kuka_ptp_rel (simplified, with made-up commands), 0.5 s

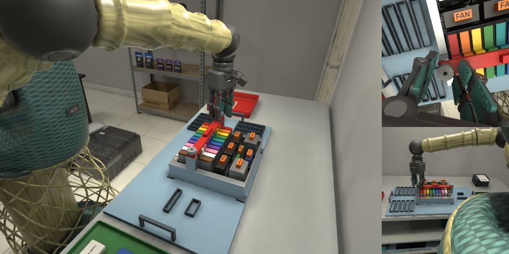R joints 117 16 69 97 -66 -76 -67, 700 101 1012, 1 -1 -100, -65 -76 0, 36. Torso joints 579. Base. Camera 784 -605 1372, -22 83 -51, 97 25 -1

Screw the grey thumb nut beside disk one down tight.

PTP_REL {A1 -0.55, A2 0.23, A3 0.61, A4 -0.21, A5 -0.08, A6 -0.67, A7 -7.95}
